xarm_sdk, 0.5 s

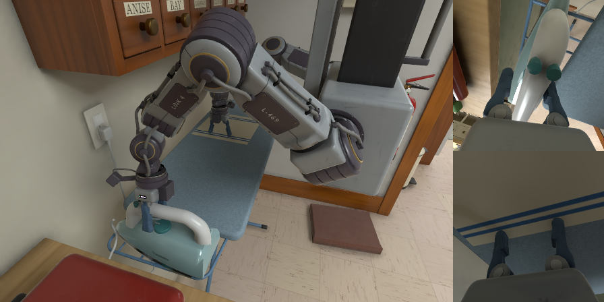R 466 -222 904, 0 0 -100, -100 -5 0, 72. L 367 334 972, -6 18 -98, 10 -98 -19, 49. Base. Camera 55 636 1412, 34 -77 -54, -91 -41 0
right.set_servo_cartesian([466.3, -222.0, 904.4, 179.7, 0.1, -86.9])
right.set_gripper_position(850)
left.set_servo_cartesian([367.4, 333.6, 972.4, -169.1, 2.5, 6.4])
left.set_gripper_position(578)
base.move(0.0, 0.0, 0.0)

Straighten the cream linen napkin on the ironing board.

right.set_servo_cartesian([465.6, -222.8, 889.1, 179.9, 0.0, -86.9])
left.set_servo_cartesian([367.3, 333.1, 972.5, -169.1, 2.5, 6.4])
left.set_gripper_position(665)
base.move(-0.1, -0.1, 0.0)
